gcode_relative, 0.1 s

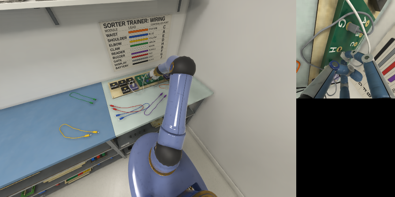R 680 -243 66, 68 -4 -73, 73 -12 68, 22, tips 0 29 102, 13 -1 144, -15 3 146. Base. Camera 9 117 654, 57 -28 -77, -44 -90 0

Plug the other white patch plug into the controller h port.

G91 G1 X-0.2 Y0.1 Z-2.0 A0.2 B0.0 C-0.1 S6.1
